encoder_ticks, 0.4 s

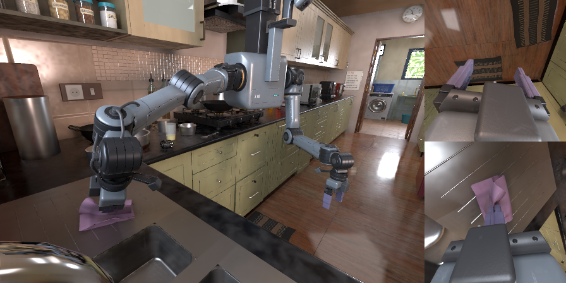R joints 71 56 -14 2 -57 -93 101, 331 -795 942, -54 -17 -83, -84 18 51, 3. L joints 7 -3 -18 86 -4 -94 22, 454 101 714, 0 0 -100, 0 -100 0, 94. Torso joints 419. Base. Camera 846 -799 1260, -81 50 -30, 52 85 1
2851,2684,1886,2073,1398,992,3193,3,2129,2018,1840,3029,2006,981,2300,94,419,0,0,2048

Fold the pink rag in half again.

2828,2694,2006,2096,1542,931,3042,0,2129,2018,1840,3028,2005,981,2300,94,419,0,0,2048
